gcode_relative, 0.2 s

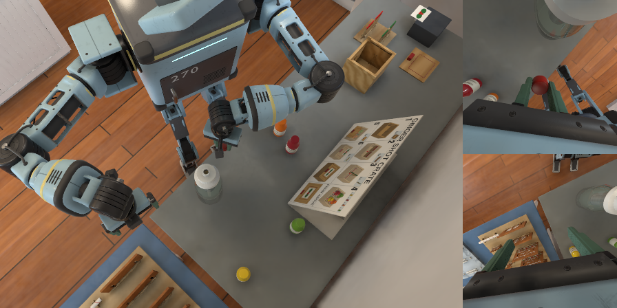R 441 -357 292, 0 0 -100, -16 99 0, 108. L 307 -28 142, 1 0 -100, -73 -68 -1, 31. Base. Camera 720 -220 1219, -32 17 -93, 47 88 0

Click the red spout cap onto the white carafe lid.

T2 G91 G1 X2.9 Y-2.7 Z25.4 A-0.3 B0.1 C0.0 S0.5
